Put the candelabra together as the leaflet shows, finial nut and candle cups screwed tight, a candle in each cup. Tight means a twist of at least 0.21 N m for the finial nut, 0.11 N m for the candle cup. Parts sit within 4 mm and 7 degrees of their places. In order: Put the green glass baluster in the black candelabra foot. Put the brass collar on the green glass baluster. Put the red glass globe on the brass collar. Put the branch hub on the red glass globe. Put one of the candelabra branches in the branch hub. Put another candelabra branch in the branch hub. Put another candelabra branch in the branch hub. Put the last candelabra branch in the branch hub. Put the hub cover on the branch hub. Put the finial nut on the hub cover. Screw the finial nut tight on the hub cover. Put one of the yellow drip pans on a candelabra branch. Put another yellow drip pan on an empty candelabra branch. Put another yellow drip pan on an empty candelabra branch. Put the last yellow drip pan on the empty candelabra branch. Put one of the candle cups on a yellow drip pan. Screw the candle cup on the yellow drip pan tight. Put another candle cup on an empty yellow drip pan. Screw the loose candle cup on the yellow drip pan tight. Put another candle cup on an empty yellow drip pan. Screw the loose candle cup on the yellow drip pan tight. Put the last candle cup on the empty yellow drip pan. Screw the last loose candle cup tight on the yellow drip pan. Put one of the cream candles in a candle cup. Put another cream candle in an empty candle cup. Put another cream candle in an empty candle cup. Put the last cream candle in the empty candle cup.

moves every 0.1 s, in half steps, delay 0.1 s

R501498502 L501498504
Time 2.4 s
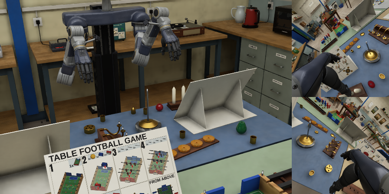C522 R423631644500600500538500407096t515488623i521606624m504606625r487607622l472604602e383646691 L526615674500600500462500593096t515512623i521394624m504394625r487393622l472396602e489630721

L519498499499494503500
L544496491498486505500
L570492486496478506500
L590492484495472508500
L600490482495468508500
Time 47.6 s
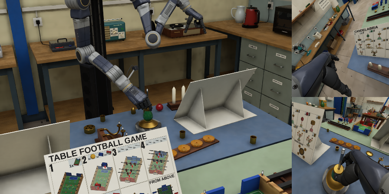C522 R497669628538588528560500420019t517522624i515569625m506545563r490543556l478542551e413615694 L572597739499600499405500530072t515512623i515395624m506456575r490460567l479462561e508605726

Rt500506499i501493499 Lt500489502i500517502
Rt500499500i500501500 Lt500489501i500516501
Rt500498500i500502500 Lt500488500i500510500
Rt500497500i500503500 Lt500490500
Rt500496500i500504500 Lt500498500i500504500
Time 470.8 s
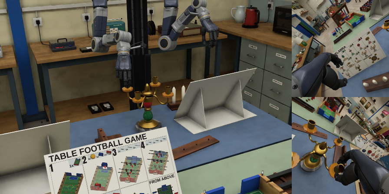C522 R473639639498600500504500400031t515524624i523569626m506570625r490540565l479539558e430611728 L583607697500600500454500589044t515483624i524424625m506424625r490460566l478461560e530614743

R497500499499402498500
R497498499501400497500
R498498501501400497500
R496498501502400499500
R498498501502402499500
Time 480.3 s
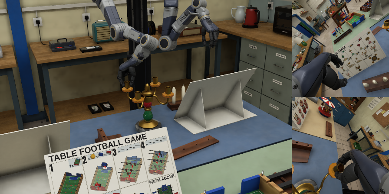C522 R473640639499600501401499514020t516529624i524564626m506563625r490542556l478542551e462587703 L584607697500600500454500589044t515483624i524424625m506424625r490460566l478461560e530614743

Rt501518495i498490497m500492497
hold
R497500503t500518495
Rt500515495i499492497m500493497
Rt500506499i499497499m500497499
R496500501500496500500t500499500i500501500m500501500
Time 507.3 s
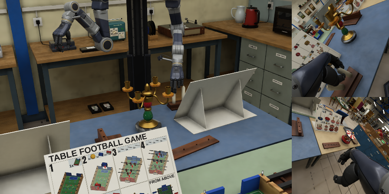C522 R384607699500600500452500412044t515517624i524576625m506576625r490541566l479539560e432615752 L536671690500600500514500599012t516467624i524439625m506440625r490460563l479461557e550604791

L493420505r500500497l500500498
L481410505500504500500t500487496i499507498r500500497l500500498e508496503
L462408506500506500500t501484495i499507498m499508497r500499497l500500498
L449410501500508500500t501482494i499508498m499509496l500499498
L443414492500510500500i499508497m499510495r500499498l500499498
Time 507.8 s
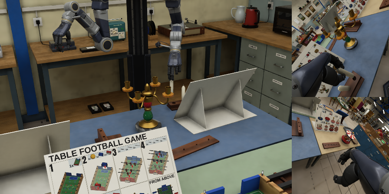C522 R384607699500600500452500412044t515517624i524576625m506576625r490541566l479539560e432615751 L531650691500600500516500599012t516467624i524440625m507441625r490460559l479460554e551602793

L439416481500512500500i498509497
L438420473500514500500t501485495i498507497m500509496r500499498l500499499
L439426464502516499500t501483494i498508497
L438432456503516501500t500488496i499505498m500507497r499499499l500499499
L437438447501518502500r499498499
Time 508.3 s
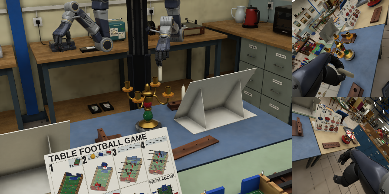C522 R384607699500600500452500412044t515517624i524576625m506576625r490541566l479539560e432615751 L515627685500600499528500596012t516467624i523440625m507441625r490459556l478459551e546612775

L438444440500518500500
L440450433500518500500
L444456427500520500500
L447462424498520501500
L449468419498520501500t500486496
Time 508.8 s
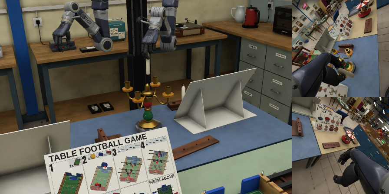C522 R384607699500600500452500412044t515517624i524576625m506576625r490541566l479539560e432615752 L498613667500600500544500590012t516468624i524440625m507441625r490457556l478458551e530614742

L454474415498520501500t500484495i499507498m499508496
L458480409499520503500t501482494i499508498m499509496
L463484405499520503500m499510496
L467488405498520501500
L475494402498520501500i498508497e479448431
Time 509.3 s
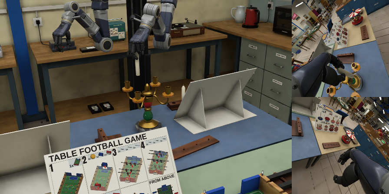C522 R384607699500600500452500412044t515517624i524576625m506576625r490541566l479539560e433615752 L485606643500600501561499579012t515467624i524440625m506441625r490457556l478458551e521604717

L483500401498520501500e485442433
L495506403496518501500
L506510410497516503500
L517514423499514503500
L525516439498512501500
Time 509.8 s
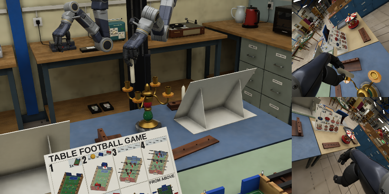C522 R384607699500600500452500412044t515517624i524576625m506576625r490541566l479539560e433615752 L481607616500600501575499567012t515467624i523440625m506441625r490457556l478458551e518588699

L529514454496510501500
L528512468496506501500
L521510481498502501500
L510504494t500485495i499507498m500508496
Lt500488496i499505498m500507497
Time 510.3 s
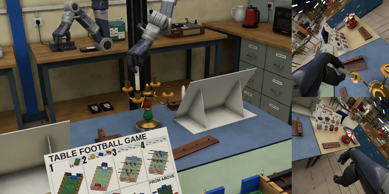C522 R384607699500600500452500412044t515517624i524576625m506576625r490541566l479539560e433615752 L487610603500600500580500560012t515467624i523440625m506441625r490457556l478458551e522578690

hold
hold
L500502504
L497504503
L497508503
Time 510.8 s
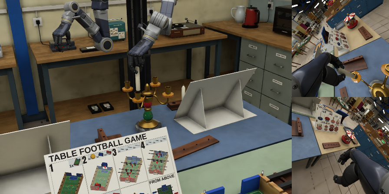C522 R384607699500600500452500412044t515517624i524576625m506576625r490541566l479539560e433615752 L487611603500600500580500560012t515468624i523440625m506441625r490457556l478458551e522578690

L497508503
L499510503
L501510502
L501510504
L501508504
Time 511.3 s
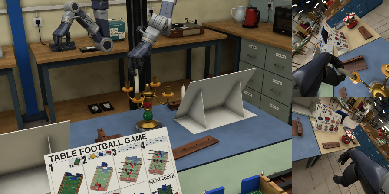C522 R384607699500600500452500412044t515517624i524576625m506576625r490541566l479539560e433615752 L486614603500600500580500560012t515468624i523440625m506441625r490457556l478458551e521578691

L501508504
L503510503
L503510503
L501508502
L501508502
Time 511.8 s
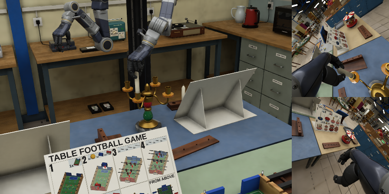C522 R384607699500600500452500412044t515517624i524576625m506576625r490541566l479539560e433615752 L486617603500600500580500560012t515468624i523440625m506441625r490457556l478458551e522579691

L501508504
L501506504
hold
L501500504
hold
